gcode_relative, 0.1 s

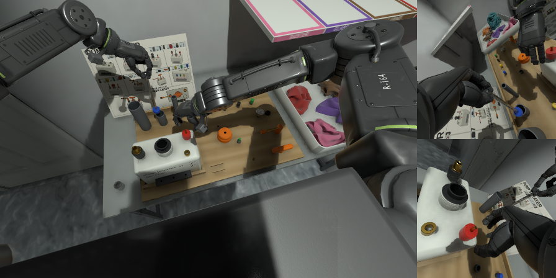R 446 -31 193, 0 0 -100, 64 77 0, 46, tips 12 10 104, 20 68 105, 5 68 105, -9 34 56, -18 33 50. L 607 68 294, 0 0 -100, -19 98 0, 0, tips 12 -34 104, 20 -50 106, 5 -45 104, -8 -35 48, -18 -34 43. Base. Head -15 61. Camera 118 -17 680, 46 -13 -88, -26 -97 0

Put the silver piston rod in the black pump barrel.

T1 G91 G1 X0.0 Y0.0 Z0.0 A0.0 B0.0 C0.0 S46.2
T2 G91 G1 X-5.0 Y0.3 Z8.9 A0.0 B0.0 C0.0 S0.0
